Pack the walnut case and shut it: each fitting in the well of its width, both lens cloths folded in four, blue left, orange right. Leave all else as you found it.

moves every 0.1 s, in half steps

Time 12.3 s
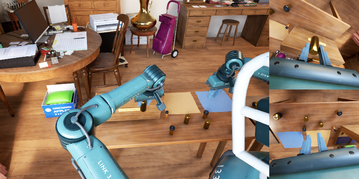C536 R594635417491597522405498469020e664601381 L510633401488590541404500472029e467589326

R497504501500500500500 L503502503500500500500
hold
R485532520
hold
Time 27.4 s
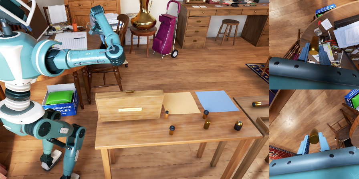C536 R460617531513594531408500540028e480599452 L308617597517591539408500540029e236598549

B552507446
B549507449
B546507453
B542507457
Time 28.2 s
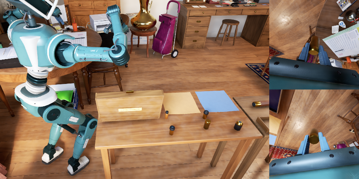C536 R485617534520594527421499562028e484599453 L355617636526591533422500562029e273598609

B522504478
B517503482
B513502486
B509502491
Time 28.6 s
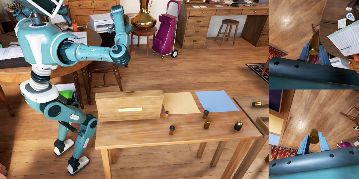C536 R490617533522594525425500566028e485599453 L366617643528591532425500566029e283598620

B505501495
hold
hold
hold
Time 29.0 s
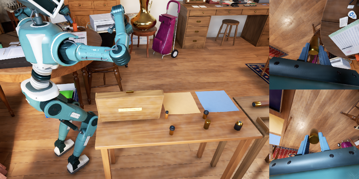C536 R491617533522594525426500567028e485599453 L368617644528591532426500567029e284598622

hold
hold
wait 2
B501501497
B503503493
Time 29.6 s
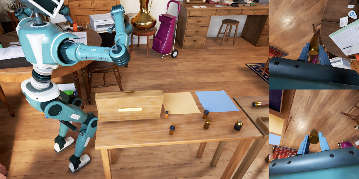C536 R491617533522594525426500567028e485599452 L369617645529591531426500567029e285598622

B505504488
B507506483
B510508477
B512509473
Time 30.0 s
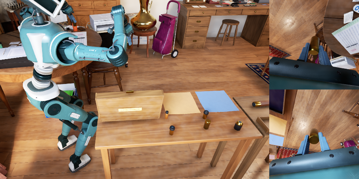C536 R492617530524594524430500571028e482599450 L376617648530591530430500571029e290598630

B514511468
B516512464
B518514459
B519515455
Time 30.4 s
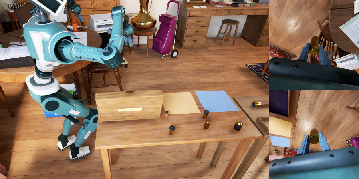C536 R495617524526594521438500579028e476599446 L393617655533591526438500579029e304598645

B521517451
B523518447
B525519442
B527520438
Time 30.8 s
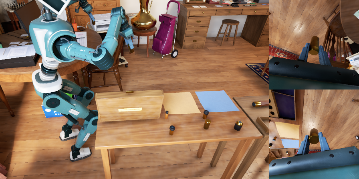C536 R496617515529594517452500588028e465599442 L417617661537591520452500588029e327598665

B529521435
B530522432
B532523429
B533524426
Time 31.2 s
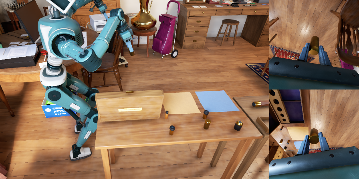C536 R497617504532594510470500596028e452599438 L448617662540591512471500596029e360598684

B534525423
B535526421
B536526419
B537527417
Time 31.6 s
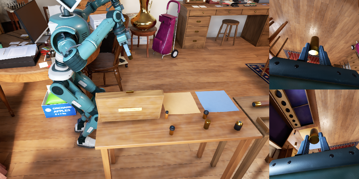C536 R494617491534594503494500600028e435599438 L484617656542591503494500600029e403598698

B538527415
B539528414
B539528413
B539528412
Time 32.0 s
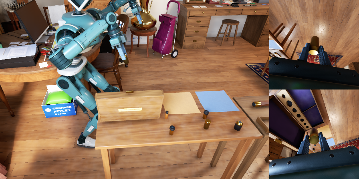C536 R488617478533594494519500598028e417599442 L520617641541591492519500598029e452598702

B540528410
B540528410
B539528411
B539528412
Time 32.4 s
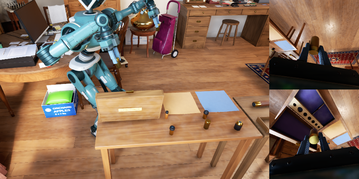C536 R479617468531594486541500591028e400599450 L548617619538591482542500591029e502598692

B539528413
B539528413
B539528413
B538527415
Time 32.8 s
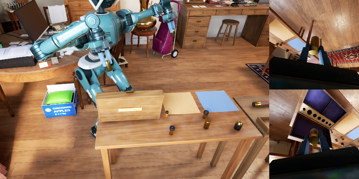C536 R466617459526594478566500575028e387599462 L576617583532591472566500575029e547598670

B537527418
B536526419
B535525421
B534524424
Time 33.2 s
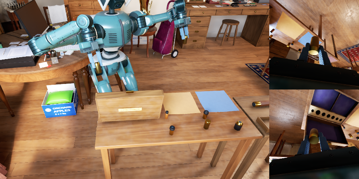C536 R454617454520594473582500558028e377599477 L589617549524591465582500557029e583598640

B532524426
B531523429
B530522432
B528521436
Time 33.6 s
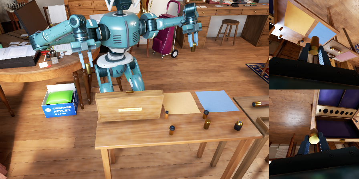C536 R442617453514594469592500540028e372599491 L594617518517591461592500539029e607598607

B526520439
B525519443
B523518447
B521517451
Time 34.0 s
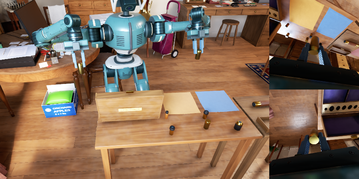C536 R433617453508594467597500524028e370599503 L594617492510591459597500524029e621598577

B520515455
B518514460
B515512464
B513511469
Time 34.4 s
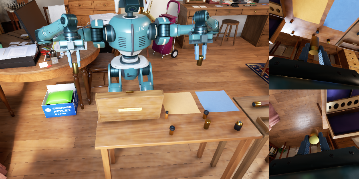C536 R427617455505594467599500512028e370599511 L591617475505591458599500512029e629598554

B511509474
B509507479
B507506483
B505504488
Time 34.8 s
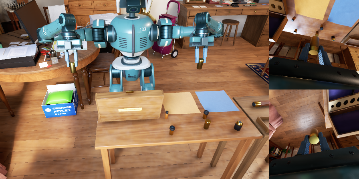C536 R423617456503594466600499507028e370599516 L589617466503591458600500506029e631598542

B503502493
hold
hold
hold
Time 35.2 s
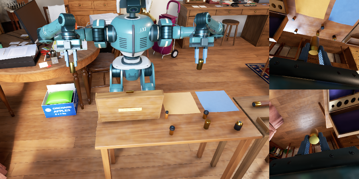C536 R423617456502594466600500506028e370599517 L588617465502591458600500505029e631598540

hold
hold
L480512498
L456526495
L431542490
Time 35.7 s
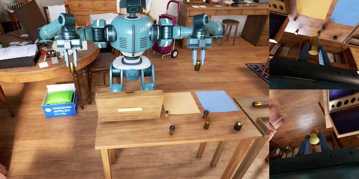C536 R423617456502594466600500506028e370599517 L584619464503591458600500506029e631598537

L415552486
L407556485500498500500
L405556487
L403556486e463490419
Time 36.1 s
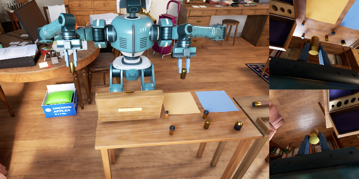C536 R423617456502594466600500506028e370599517 L565631461504591458600499507029e626597523

L401556484
L403556484
L405556485
L409556485
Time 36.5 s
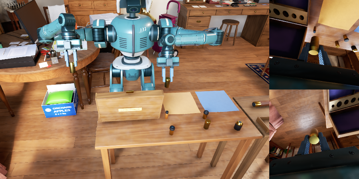C536 R423617456502594466600500506028e370599517 L547642458503591458600499507029e614597504

L409558485500498502500
L407558485
L405558485
L405556483e410522443
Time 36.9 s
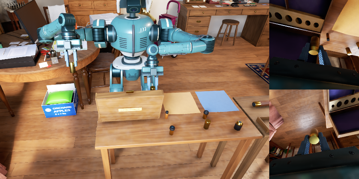C536 R423617456502594466600500506028e370599517 L527654455503591458600500508029e597602488

L407556483498500500500
L421560488
L442562493
L468554496
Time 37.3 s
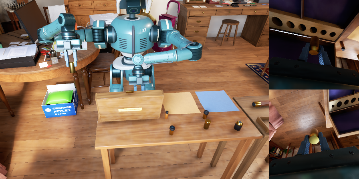C536 R423617456502594466600500506028e370600517 L508669452504590458600500508029e580608480

L488538499
L498524500
L502514500
hold
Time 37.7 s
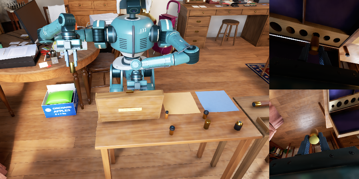C536 R423617456502594466600500506028e370600517 L506674452503590457600500508029e578611480

hold
hold
L500502500
L500506498
L498510498
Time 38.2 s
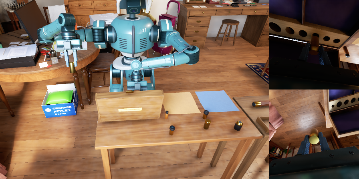C536 R423617456502594466600500506028e370600517 L507675452503590457600500508029e578612480

L498510500
L500510500
L500510500
L500512500
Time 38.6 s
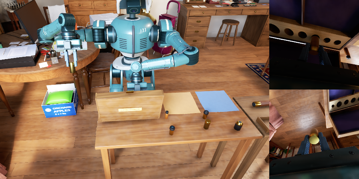C536 R423617456502594466600500506028e370600517 L506677452504590457600500508029e578613480

L498512502
L500512500
L500510500
L500510500
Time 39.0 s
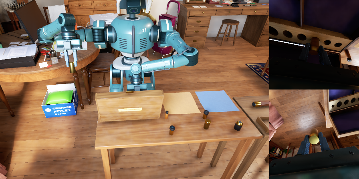C536 R423617456502594466600500506028e370600517 L506680452503590457600500508029e578615480

L500512500
L500512500
L500512500
L500510502
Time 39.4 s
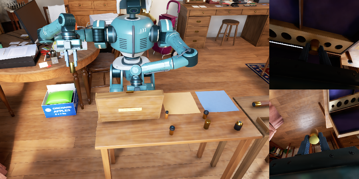C536 R423617456502594466600500506028e370600517 L506683452503590457600500508029e577616480

L500510502
hold
hold
hold
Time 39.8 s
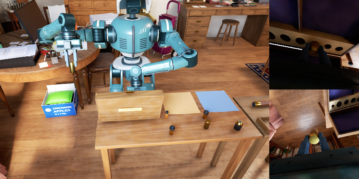C536 R423617456502594466600500506028e370600517 L506684452503590457600500508029e577617480

R516514498502500500500 L500500500500498500514
R537530496506500501500 L500500500500498500504
R559550495510498501500
R573562495512498501500
